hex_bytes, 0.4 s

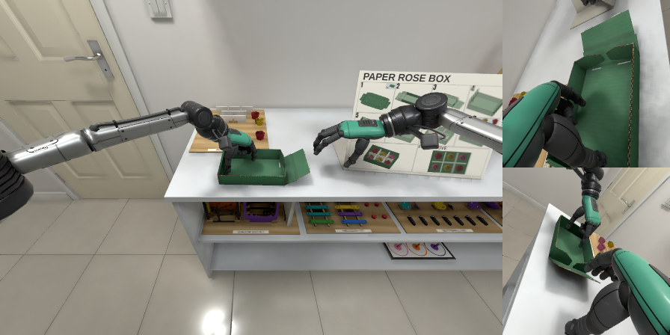R 234 327 406, -31 95 9, -91 -32 27, 81, tips 15 -2 124, 21 94 126, 4 95 125, -13 95 121, -28 96 107. L -32 380 440, -1 100 5, -83 2 -55, 53, tips 14 -1 125, 15 -93 126, 7 -43 74, -10 -41 66, -22 -39 60. Base. Head 0 27. Camera 1191, 0 67 74, 100 0 0

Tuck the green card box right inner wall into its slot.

8007A88077C482279334B8018378047FF7DD8098007F080680080080080080080080D810921800800800734800800800800800800800800800800800800800800800800800800800800
